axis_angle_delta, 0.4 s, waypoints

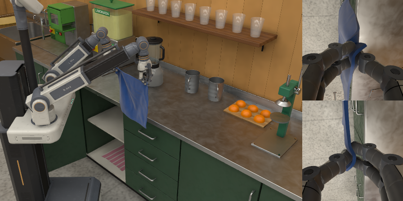R 645 -58 1217, 9 4 -100, 71 70 9, 0, tips 0 -7 146, 12 4 148, -12 4 147. L 454 140 1218, 32 -5 -95, 70 68 20, 0, tips 0 6 146, 12 -4 147, -12 -5 147. Camera 628 -1809 2073, 2 87 -49, 100 -2 1

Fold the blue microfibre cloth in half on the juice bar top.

right position: 1.5 0.3 -5.2; rotation: -0.33 0.94 0.01 4.9; thumb: 0.0 2.5 -1.4; index: 0.0 -2.1 -1.1; middle: 0.0 -1.9 -1.0
left position: 1.0 -0.4 -3.2; rotation: 0.93 0.26 0.25 12.3; thumb: 0.0 -2.4 -1.4; index: 0.0 1.8 -1.0; middle: 0.0 1.8 -1.0
